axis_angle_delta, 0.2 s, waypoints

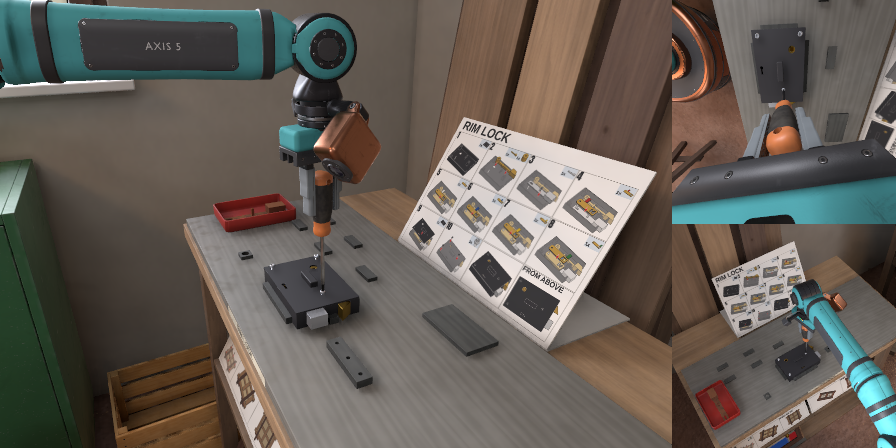R 717 -75 207, 0 -1 -100, 97 22 0, 33. Camera 464 -708 478, 37 84 -41, 92 -40 0

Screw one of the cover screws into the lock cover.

position: 0.1 0.0 -0.3; rotation: 0.02 -0.01 -1.00 22.0; gripper: 2.3
